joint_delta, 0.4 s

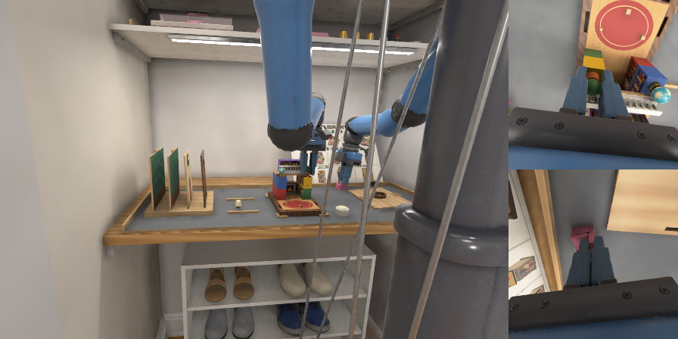R joints 2 32 53 8 -87 -107, 608 -207 49, -3 14 -99, -97 -25 0, 6. L joints -29 15 93 -1 -109 28, 468 3 125, -1 2 -100, 2 100 2, 20. Torso joints 841. Base. Camera -384 322 328, 96 -15 -22, -15 -99 2

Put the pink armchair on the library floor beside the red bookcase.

R500501499500500500499 L500500498500502500514 B500500500
